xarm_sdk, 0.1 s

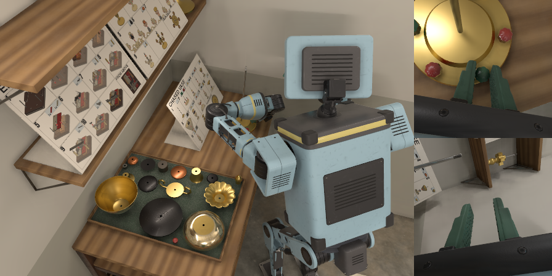R 477 -34 341, 62 70 34, -23 -25 94, 29. L 520 80 42, 47 23 -85, 44 -90 0, 20. Base. Camera -591 700 1274, 64 -21 -74, -32 -95 -1
right.set_servo_cartesian([476.6, -34.3, 340.9, 70.1, 0.0, 138.4])
right.set_gripper_position(222)
left.set_servo_cartesian([520.4, 79.8, 41.5, 180.0, -31.6, 26.0])
left.set_gripper_position(155)
base.move(0.0, 0.0, 0.0)

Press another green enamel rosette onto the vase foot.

right.set_servo_cartesian([476.6, -34.2, 341.0, 70.1, 0.0, 138.4])
left.set_servo_cartesian([520.4, 79.8, 37.5, 179.9, -31.6, 26.0])
left.set_gripper_position(0)
